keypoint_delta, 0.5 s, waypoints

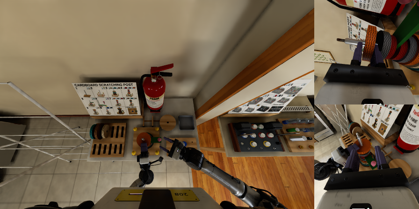R 40 631 9, -85 29 43, 45 -1 89, 42. L -85 733 0, -12 1 99, 0 100 -1, 24. Base. Head 0 69. Camera 914, 0 93 36, 100 0 0

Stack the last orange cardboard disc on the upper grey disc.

L504499462 B500500500
